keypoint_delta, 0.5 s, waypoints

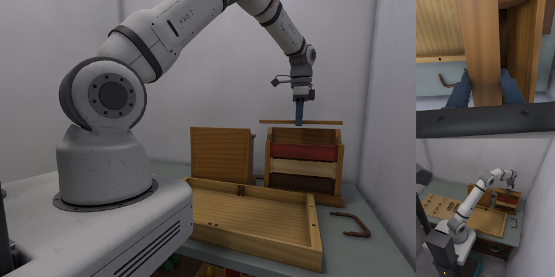R 323 56 763, 0 100 0, 35 0 93, 39. Base. Camera 343, 0 15 99, 100 1 0

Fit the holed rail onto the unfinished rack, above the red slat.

R517540495505500509498500490
